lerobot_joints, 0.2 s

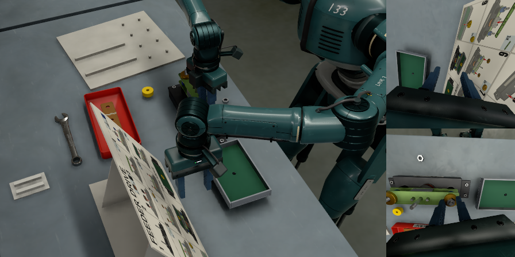R joints 98 27 -100 108 -85 81 -110, 402 -60 113, -1 0 -100, -18 98 0, 26. L joints 98 32 -98 67 -82 89 -60, 578 222 158, 0 -1 -100, 100 -8 0, 50. Torso joints 404. Base. Camera 933 973 1128, -31 -65 -69, -90 44 -2
{"right_j1.pos": 97.6, "right_j2.pos": 26.5, "right_j3.pos": -100.2, "right_j4.pos": 107.8, "right_j5.pos": -85.0, "right_j6.pos": 81.4, "right_j7.pos": -110.1, "right_grip.pos": 24, "left_j1.pos": 98.4, "left_j2.pos": 32.2, "left_j3.pos": -98.2, "left_j4.pos": 67.4, "left_j5.pos": -81.7, "left_j6.pos": 89.2, "left_j7.pos": -59.8, "left_grip.pos": 45, "t1.pos": 404.3, "forward.pos": 0.0, "left.pos": 0.0, "turn_left.pos": 0.0}

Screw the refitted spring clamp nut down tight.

{"right_j1.pos": 96.4, "right_j2.pos": 26.7, "right_j3.pos": -98.9, "right_j4.pos": 107.7, "right_j5.pos": -85.7, "right_j6.pos": 82.4, "right_j7.pos": -139.1, "right_grip.pos": 24, "left_j1.pos": 98.4, "left_j2.pos": 32.2, "left_j3.pos": -98.2, "left_j4.pos": 67.4, "left_j5.pos": -81.7, "left_j6.pos": 89.2, "left_j7.pos": -59.7, "left_grip.pos": 45, "t1.pos": 404.4, "forward.pos": -0.1, "left.pos": 0.0, "turn_left.pos": 0.0}
